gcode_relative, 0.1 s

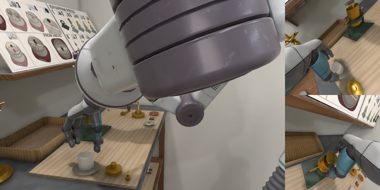R 731 -301 194, 1 -2 -100, 50 -87 2, 28, tips 24 25 134, 25 91 135, 9 56 79. L 678 -10 104, 0 0 -100, -87 49 0, 72, tips 22 -11 153, 30 -104 155, 5 -104 155. Base. Camera 476 667 433, 2 -97 -24, -100 -2 0

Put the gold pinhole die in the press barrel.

T1 G91 G1 X0.0 Y0.0 Z0.0 A0.0 B0.0 C0.0 S12.7
T2 G91 G1 X0.0 Y0.0 Z0.0 A0.0 B0.0 C0.0 S72.5
